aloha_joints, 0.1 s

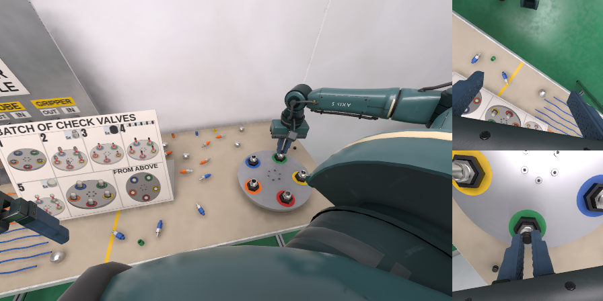R joints 59 89 -73 106 -95 76 -128, 355 -473 88, 0 0 -100, 58 82 0, 12. L joints 104 51 -83 132 -72 97 -97, 312 164 266, 0 0 -100, 0 100 0, 110. Torso joints 452. Base. Head -34 45. Camera 97 -46 533, 59 -40 -70, -56 -83 0
[1.810, 0.885, -1.445, 2.297, -1.250, 1.698, -1.698, 1.00, 1.022, 1.562, -1.279, 1.852, -1.649, 1.328, -2.229, 0.11, 0.452, 0.000, 0.000, 0.000, -0.599, 0.780]

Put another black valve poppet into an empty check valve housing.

[1.810, 0.885, -1.445, 2.297, -1.249, 1.698, -1.698, 1.00, 1.021, 1.562, -1.280, 1.852, -1.650, 1.325, -2.229, 0.08, 0.452, 0.000, 0.000, 0.000, -0.598, 0.780]
